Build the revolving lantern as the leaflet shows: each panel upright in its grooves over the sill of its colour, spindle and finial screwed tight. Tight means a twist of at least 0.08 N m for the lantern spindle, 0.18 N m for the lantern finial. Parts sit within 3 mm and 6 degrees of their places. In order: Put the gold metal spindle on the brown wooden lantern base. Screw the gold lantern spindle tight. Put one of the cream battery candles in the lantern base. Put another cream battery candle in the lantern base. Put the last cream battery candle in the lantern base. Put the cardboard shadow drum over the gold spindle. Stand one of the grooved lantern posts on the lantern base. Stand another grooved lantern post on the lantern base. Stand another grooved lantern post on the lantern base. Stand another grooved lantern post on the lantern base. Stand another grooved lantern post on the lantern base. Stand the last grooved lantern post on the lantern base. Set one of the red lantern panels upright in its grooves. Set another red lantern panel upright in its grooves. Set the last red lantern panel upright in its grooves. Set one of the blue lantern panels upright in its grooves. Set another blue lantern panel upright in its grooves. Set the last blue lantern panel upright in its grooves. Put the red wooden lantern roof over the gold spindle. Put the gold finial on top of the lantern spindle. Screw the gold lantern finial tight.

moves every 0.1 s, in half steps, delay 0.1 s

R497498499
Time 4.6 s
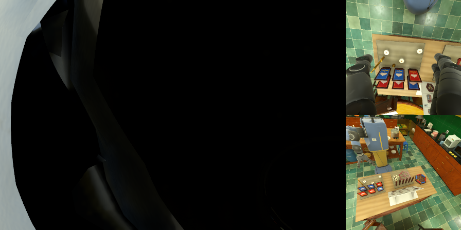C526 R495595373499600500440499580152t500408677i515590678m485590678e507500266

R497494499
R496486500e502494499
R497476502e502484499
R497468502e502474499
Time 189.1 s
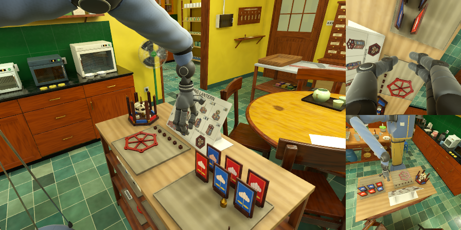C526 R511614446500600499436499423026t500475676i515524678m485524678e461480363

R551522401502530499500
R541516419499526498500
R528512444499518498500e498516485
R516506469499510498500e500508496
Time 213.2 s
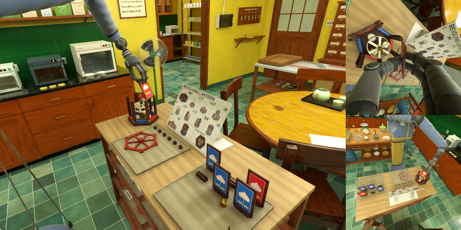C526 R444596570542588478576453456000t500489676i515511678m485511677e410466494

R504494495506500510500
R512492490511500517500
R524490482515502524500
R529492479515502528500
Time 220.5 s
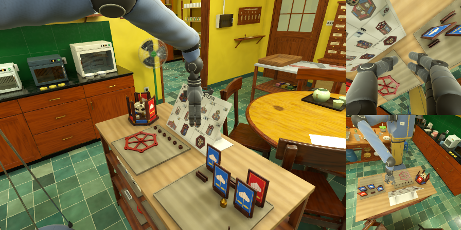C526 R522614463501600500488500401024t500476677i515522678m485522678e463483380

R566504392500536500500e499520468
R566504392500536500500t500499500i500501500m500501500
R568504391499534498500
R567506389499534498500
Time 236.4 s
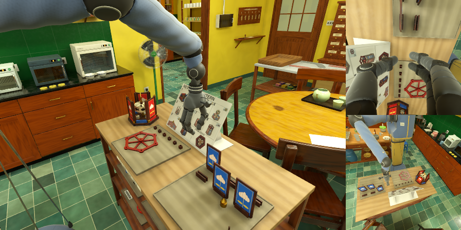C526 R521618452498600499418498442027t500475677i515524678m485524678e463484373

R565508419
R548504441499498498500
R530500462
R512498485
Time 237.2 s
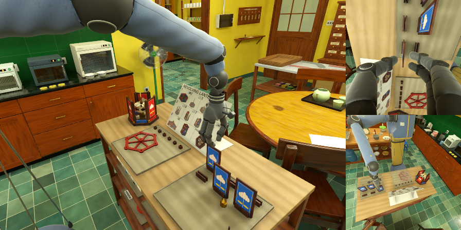C526 R538620434500600500419500441027t500474677i515524678m485524678e462489366

hold
R494512502
R494528502t500501500i500499500
R494542502t500504499i500497499m500497499
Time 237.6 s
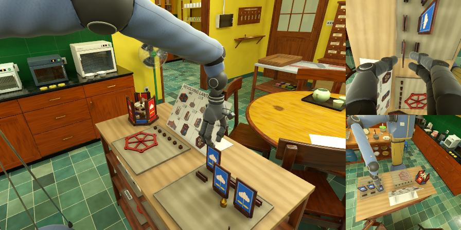C526 R538623434500600500419500441027t500474677i515524678m485524678e463490367

R496548500500498500500t500504500i500496500m500496500
R494544499t500504499i500497499m500497499
R497530499t500508497i500494498m500494498
R497514499t500505500i500495500m500496500
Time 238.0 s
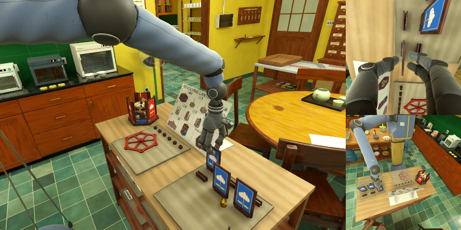C526 R537633434500600499420499440020t500479676i515521678m485521678e463496369

R496502500i500497501
Rt500501501i500498501m500498501
Rt500503501i500496501m500496501
Rt500504500i500495500
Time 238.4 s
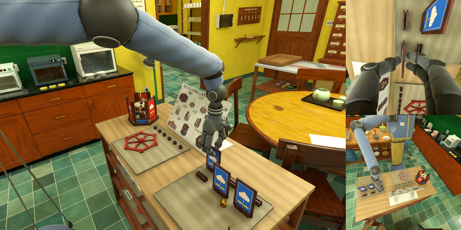C526 R537634434500600500420500440011t500483676i515516678m485517678e463497370

R497498499t500504500i500495500m500495500
Rt500505500i500494500m500494500
R497494499t500505500i500495500m500494500
R496480500t500501500i500499500m500499500
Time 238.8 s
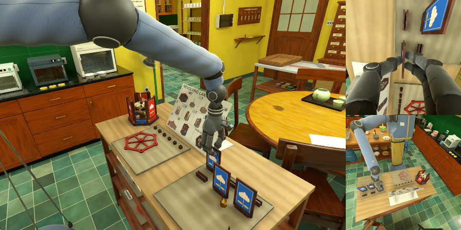C526 R538634434500600500420500440002t500487677i515512679m485512679e463497370

R496468500t500508496i500493497m500494497
R497458499t500516492i500487494m500488494
R497458499t500521489i500483492m500484492
R496474500
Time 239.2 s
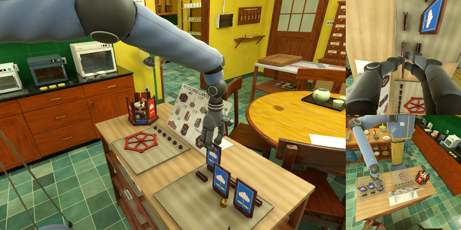C526 R538628434500600500420500440000t500489676i515511678m485511678e463494368

R497490502t500520490i500483492m500484493
hold
hold
R495472503500502500500e501492509
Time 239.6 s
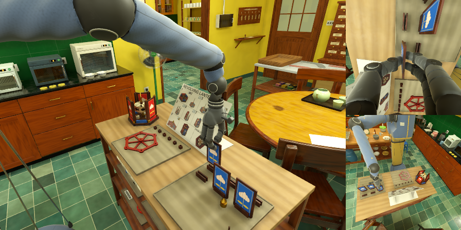C526 R538626434500600500420500440000t500489676i515510678m485511678e463493368

R488446510501504502500e500478507
R473422532502506503500e500468507
R456416554500512504500e501472516
R443420579502518506500e502474529
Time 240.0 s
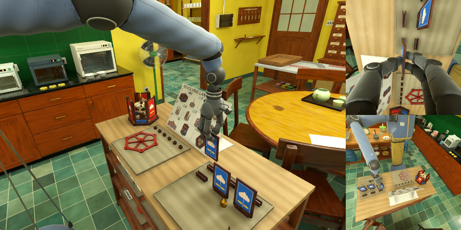C526 R534615439499600501418499443000t500489676i515510678m485511678e462488366

R432436595504520510500e505486544
R425448602503522512500e505492549
R424458605503524512500e505500553
R420466605503524512500e505502556
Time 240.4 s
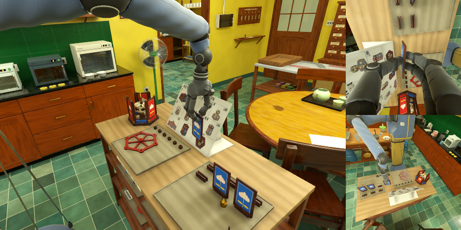C526 R520602458493600503410495457000t500489676i515510678m485511678e463482371

R418470606503524512500e504494566
R419470608502524511500e502484570
R419472608500524512500e501492568
R419474608501524513500e501508568
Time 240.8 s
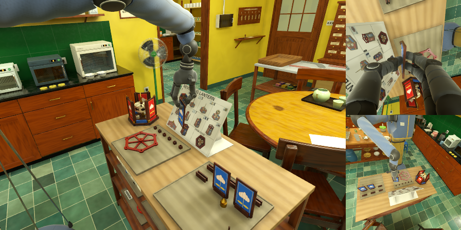C526 R506597478487599506405489471000t500489676i515510678m485511678e463479382

R421474607501524513500e500508567
R421474607501522513500e496490571
R420472605501522513500e493490575
R420470605500524512500e493502571
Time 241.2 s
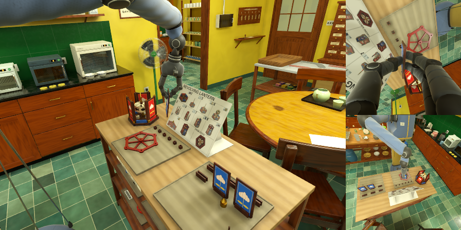C526 R487591503478597510403479490000t500489676i515510678m485511678e463478396

R420474605500524512500e493516571
R421474607500522512500e491518572
R420474605500522514500e489520576
R422472604500524514500
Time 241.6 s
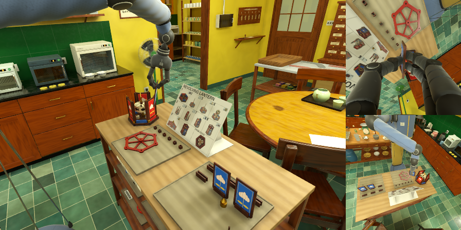C526 R472586523473595512404472504000t500489676i515510678m485511678e461478411

R420472605499524513500
R420474605499522513500
R419474608497522514500
R418482606497522514500e471522589
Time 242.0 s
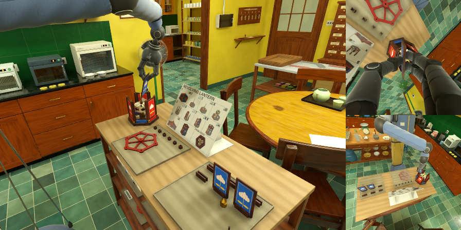C526 R456581546466593516410463521000t500489676i515510678m485511678e457482427

R418488606497522514500e471526585
R422504604497522514500e466536588
R426522597497520514500e464544585
R441544575499516510500
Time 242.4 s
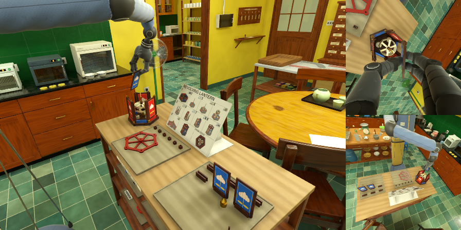C526 R437580571458589519420454538000t500489676i515510678m485511678e451487445

R460562549499510506500
R481558522501506502500
R490548506
R499524498
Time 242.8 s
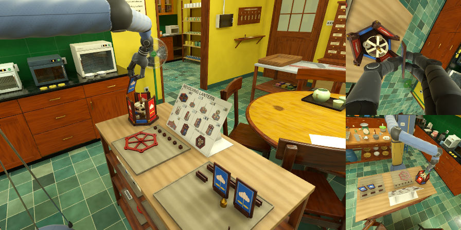C526 R430592581456587520425451544000t500489676i515510678m485511678e446496456

hold
R497496499500500500500
R496498500
hold
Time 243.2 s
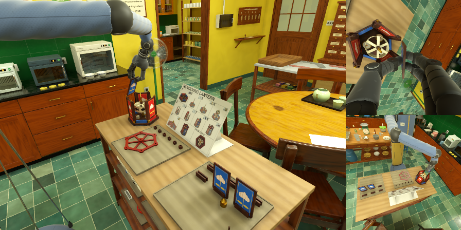C526 R430594581455587521425451544000t500489676i515510678m485511678e446499455

R497498499
R501492494502500499500
R504488491
R502490492
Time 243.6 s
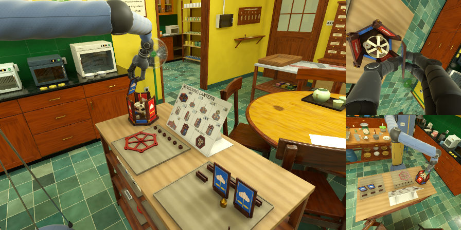C526 R431594580456587521425451544000t500489676i515510678m485511678e446499455

hold
hold
hold
hold
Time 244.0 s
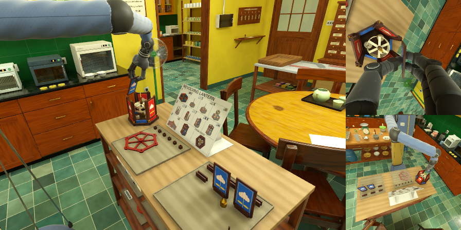C526 R431593579456587521425451544000t500489676i515510678m485511678e447498454

hold
R496498498501502502500
R496500498
R496502498
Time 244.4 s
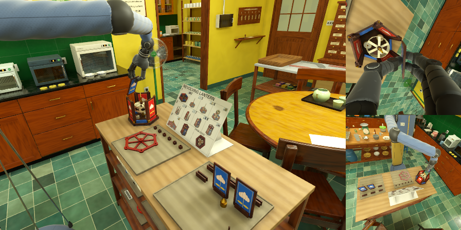C526 R431593579455587522425450544000t500489676i515510678m485511678e447499453

R497504499
R497504499
R497504499
R497502499499500498500
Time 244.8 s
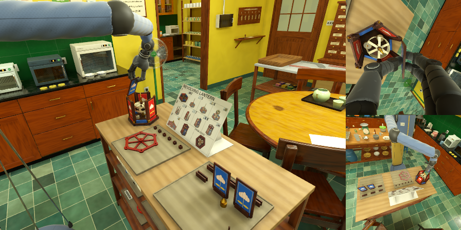C526 R431594579455587522425450544000t500489676i515510678m485511678e448500453

R496500500500500496500
R490494504495500489500
R484488508489500483500
R472486515485500476500
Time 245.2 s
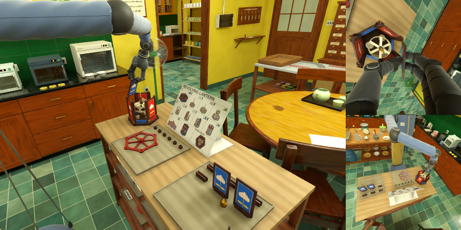C526 R431595579458588521424454545000t500489676i515510678m485511678e447499454

R466488517483500470500
R463490521482500469500e450444574
R462492519483500470500e438430582
R467494519486500474500e434432580
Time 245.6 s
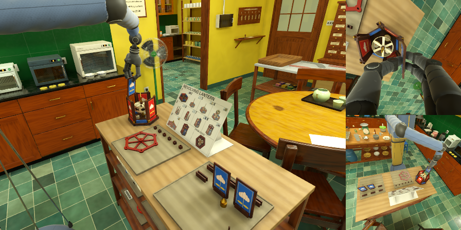C526 R424593583478597509416477549000t500489676i515510678m485511678e440489465

R474498514488500477500i500482491e440450566
R484498508493500485500e460476545
hold
hold
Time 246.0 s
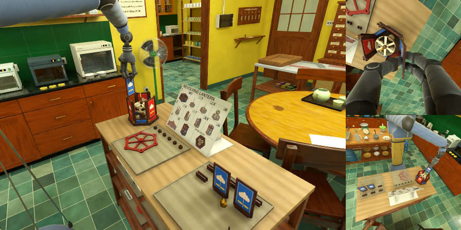C526 R420593585491600502414492551000t500489676i515510678m485511678e429477477

hold
hold
hold
R493498500
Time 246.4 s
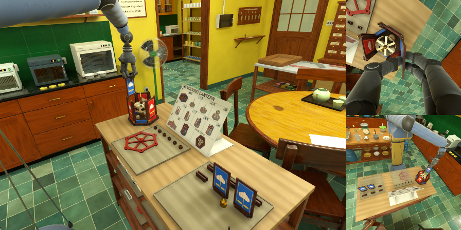C526 R421593585491600502414491551000t500489676i515510678m485511678e429477477

hold
R496498500
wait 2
R496516500t500517492i500484493m500486494
R496536500t500512495i500488495m500490496
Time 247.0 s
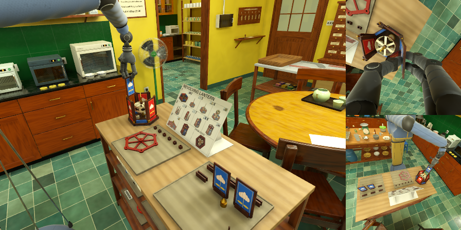C526 R420593585491600502414491551000t500489676i515510678m485511678e429477477

R494558499t500509496i500491496m500492497
R496568500t500507497i500492497m500494498
R493578500t500506498i500494497m500495498
R494578502t500505499i500495498m500496499e487554517
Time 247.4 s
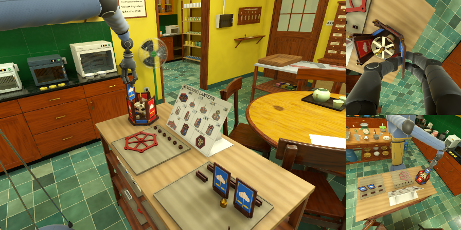C526 R420603585491600502414491551000t500488676i515510678m485511678e429485479

R494576502501502497500t500504499m500497499e486550519
R494570499t500503499i500495498e488550515
R493556500i500496499e490544514
R496538500m500497499
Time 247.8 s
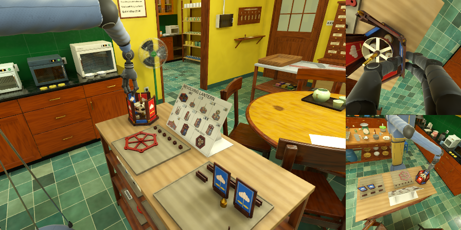C526 R419620586492600502414492551001t500488677i515511678m485512679e427495482

R496518500t500503499
hold
hold
R497500499t500501499i500498499m500499499
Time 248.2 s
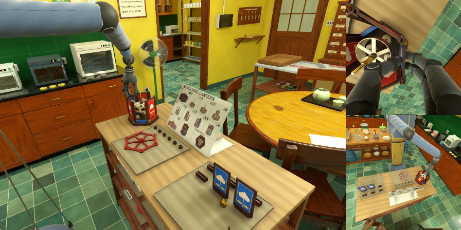C526 R419627586492600502414492551001t500487677i515511679m485512679e426498482

Rt500501500i500500501m500499500
Rt500499500i500502500m500502500
Rt500497500i500503500m500503500
Rt500496500i500504499m500504500
Rt500492500i500508500m500507500
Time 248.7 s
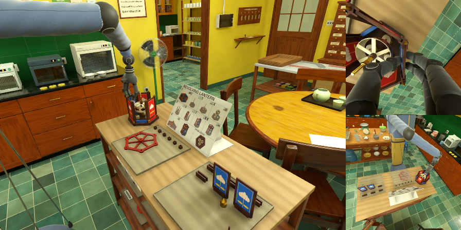C526 R419627586492600502414492551006t500485677i515513679m485514679e426499482

Ri500508500m500507500
Ri500505500
Rt500498499
Rm500500499
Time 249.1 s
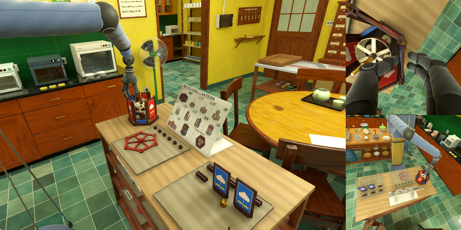C526 R419627586492600502414492551019t500478677i515520679m485520679e426499482

R497486499
R497464499
R499440498
R500422496500498500500
R507424481500496500500
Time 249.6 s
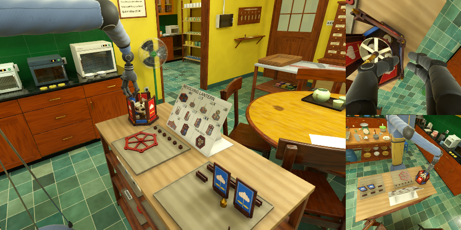C526 R419623586492600502414492551020t500478676i515520678m485520678e428495481

R523438462500492500500
R541460434500488500500m500501500e539460447
R558478409500484500500
R566494394500482500500
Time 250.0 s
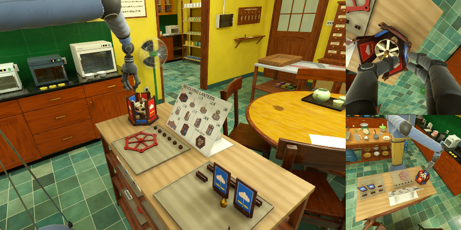C526 R424608578493600503412492546020t500478676i515520678m485520678e435484472

R568502391499480498500
R567506389499480498500i500501499e548490415
R566508392499480498500e544488413
R567506393500480500500i500501500e540488410
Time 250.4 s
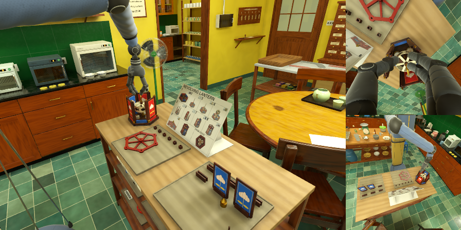C526 R439608554494600502406493533020t500478676i515520678m485521678e447480451

R566508392499480498500e536490411
R566506392499482498500t500499500i500501500m500501500e531488411
R566506392499482498500
R568506391499480498500
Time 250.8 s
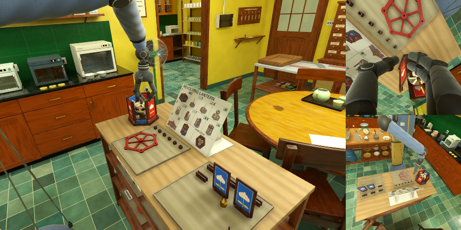C526 R454610531495600502402494519021t500477676i515522678m485521678e455476431

R566508392499480498500e521494413
R566506392499480498500t500499500e516490417
R566504392499480498500e518516406
R566506392499480498500e518528401
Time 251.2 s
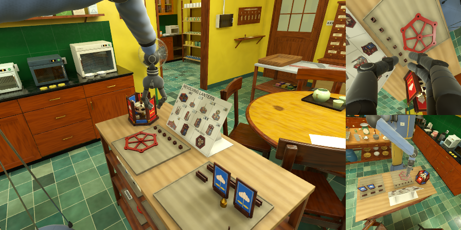C526 R467612511495600502400495506022t500477676i515522678m485522678e460473411

R568508391499482498500e511518410
R566508392499480498500i500501500m500501500e506508416
R565506393499480498500e505526414
R566506392499480498500
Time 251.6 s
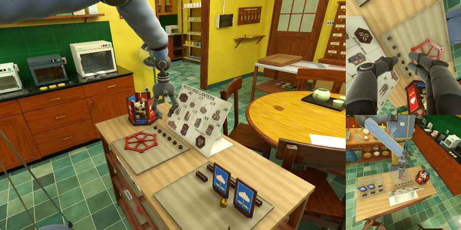C526 R483614488496600502400496492023t500476676i515522678m485522678e463476390

R568506391499482498500
R567504393499482498500t500499500i500501500m500501500e496516427
R566506392499480498500e495530425
R565508390499480498500e493538426
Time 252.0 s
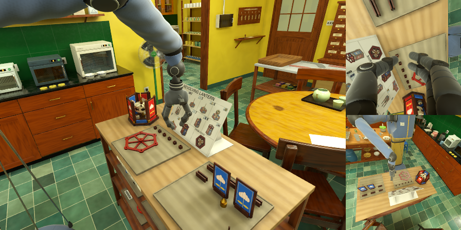C526 R500616461497600501403497475024t500476676i515523678m485523678e462480371

R565506390499480498500e492526439
R565506390499480498500e491512449
R567504393500482496500e491524452
R566506394500482496500e489528450
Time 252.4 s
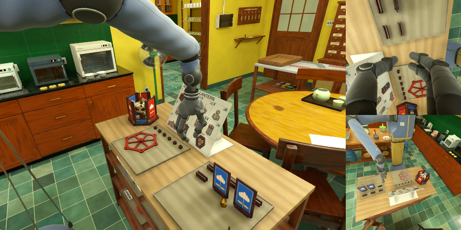C526 R515619438497600501408498461026t500475676i515523678m485523678e460484356

R565506390499480498500
R564504395499480498500t500499500i500501500m500501500e493524471
R559506403499482498500e495530477
R547504418498486497500
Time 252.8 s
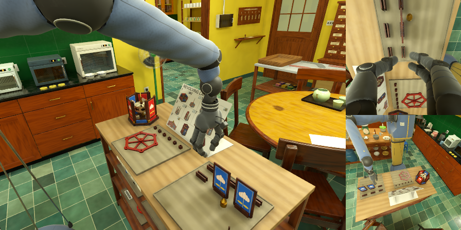C526 R528620418498600501414499450026t500475676i515524678m485524678e458488346

R533500444498490497500
R517498468
R504496488499498498500
hold
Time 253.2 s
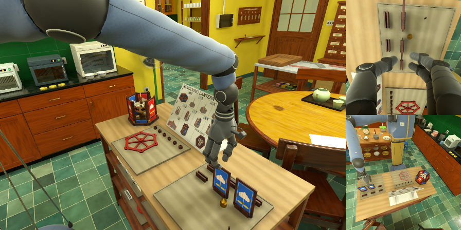C526 R538622402499600500419500442028t500474676i515524678m485524678e457491342

hold
hold
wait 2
R498494501
hold
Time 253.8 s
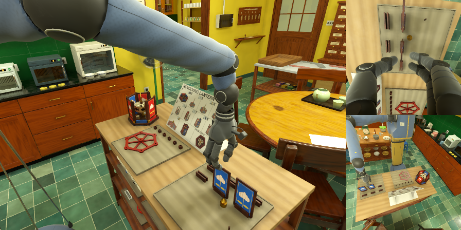C526 R538622401500600500419500441028t500474676i515524678m485524678e457491342

hold
hold
R499510503
R502526503500498500500t500503500i500497500m500497500
R501540502t500503499
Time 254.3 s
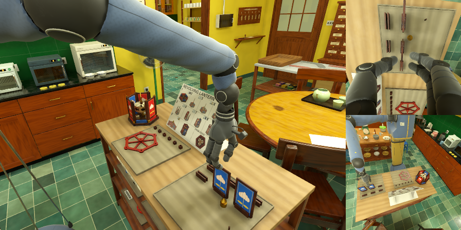C526 R539622402500600500419500441028t500474676i515524678m485524678e457491343

R500546500t500503500
R497540502t500503500
R496526500t500508498i500495498m500495498
R496512500t500504500i500496500m500496500
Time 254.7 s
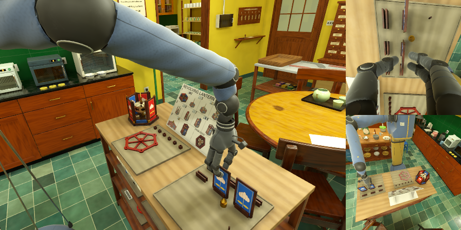C526 R540632402499600500420499440022t500477676i515522678m485522678e458496346

R497504499t500503501
Rt500502501i500498501m500498501
Rt500503501i500496501m500496501
R496496500t500505500i500496500m500496500
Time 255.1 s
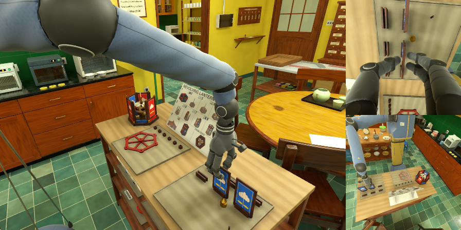C526 R540635402500600500420500440013t500482676i515518678m485518678e458497347

Rt500505500i500495500m500495500
Rt500505500i500495500m500495500
R496492500t500505500i500495500m500495500
R496480500t500501499i500499499m500499499
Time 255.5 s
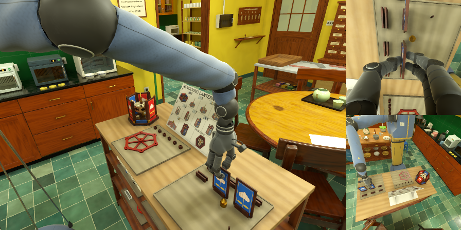C526 R540635402500600500420500440004t500487677i515514678m485514678e458497347

R497468499t500509496i500493497m500493497
R497458499t500516491i500488494m500488494
R496460500t500521489i500484493m500484493
R497474502t500519490
